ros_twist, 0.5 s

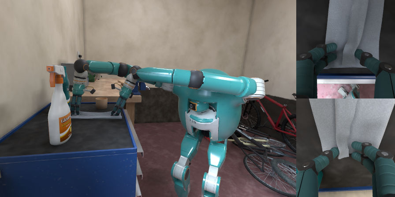R 580 -542 27, 9 -10 -99, 74 67 0, 24, tips 0 -21 146, 12 19 147, -12 19 147. L 470 -371 31, 31 -32 -90, -73 -68 -1, 34, tips 0 26 145, 12 -24 146, -12 -25 147. Camera 1120 220 289, -84 -50 -20, -52 85 5

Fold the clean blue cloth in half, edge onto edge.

right_twist: {linear: {x: 0.000, y: 0.000, z: 0.000}, angular: {x: 0.00, y: 0.00, z: 0.00}}
right_gripper: {position: 0.030}
right_thumb: {thumb_x: 0.000, thumb_y: 0.000, thumb_z: 0.000}
right_index: {index_x: 0.000, index_y: 0.000, index_z: 0.000}
right_middle: {middle_x: 0.000, middle_y: 0.000, middle_z: 0.000}
left_twist: {linear: {x: 0.000, y: 0.000, z: 0.000}, angular: {x: 0.00, y: 0.00, z: 0.00}}
left_gripper: {position: 0.026}
left_thumb: {thumb_x: 0.000, thumb_y: 0.000, thumb_z: 0.002}
left_index: {index_x: 0.000, index_y: 0.003, index_z: 0.002}
left_middle: {middle_x: 0.000, middle_y: 0.004, middle_z: 0.000}
